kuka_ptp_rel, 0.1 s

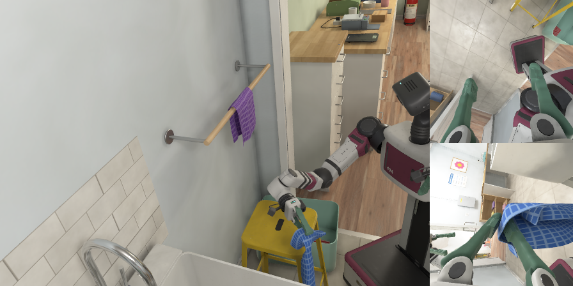R joints 61 3 72 80 -83 -137, 571 82 845, 0 98 -22, -1 -22 -98, 2. L joints 16 147 99 -32 98 -170, 270 289 1012, 0 0 -100, 0 -100 0, 100. Torso joints 487. Camera 1024 827 1799, -21 -82 -54, -93 34 -15

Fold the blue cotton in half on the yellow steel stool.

R: PTP_REL {A1 -0.80, A2 -0.89, A3 -1.44, A4 -1.92, A5 -0.43, A6 -1.82}
R: GRIP(0.0)
